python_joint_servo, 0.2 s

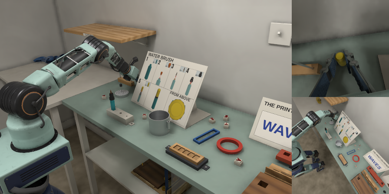R joints -11 75 32 54 90 -30 75, 830 303 42, 72 9 -69, 13 -99 0, 24. Torso joints 346. Base. Camera -188 -777 638, 63 65 -43, 70 -72 -7
arm.servo_j([-0.195, 1.306, 0.558, 0.934, 1.565, -0.517, 1.303])
arm.gripper.move(0.024)
torso.move(0.346)
base.move(0.000, 0.000, 0.000)

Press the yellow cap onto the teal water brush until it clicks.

arm.servo_j([-0.190, 1.283, 0.556, 0.963, 1.560, -0.518, 1.319])
arm.gripper.move(0.017)
